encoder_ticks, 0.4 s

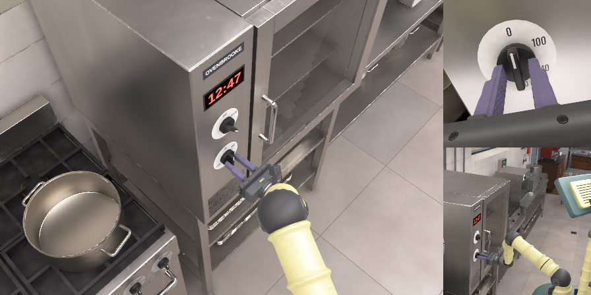R joints 22 68 -22 98 151 86 -155, 678 -300 299, 100 0 0, 0 -100 0, 27. Torso joints 928. Camera 166 237 1447, 41 -39 -82, -71 -70 -2
2297,2823,1797,3158,3771,3028,290,27,928

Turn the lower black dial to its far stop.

2295,2823,1798,3154,3772,3024,291,11,928
